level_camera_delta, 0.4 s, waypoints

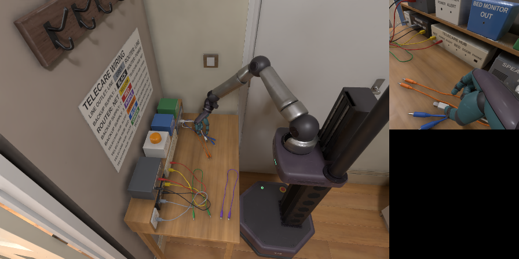R -9 1000 893, 16 87 -47, -95 1 -31, 15, tips 15 26 124, 15 68 125, 6 43 74, -10 41 66, -22 39 59. Base. Camera 1845, -5 73 68, 100 6 0

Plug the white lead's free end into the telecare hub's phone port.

R513505498499501501500t499500500i500500500m500501500r500500500l500500499 B500500500
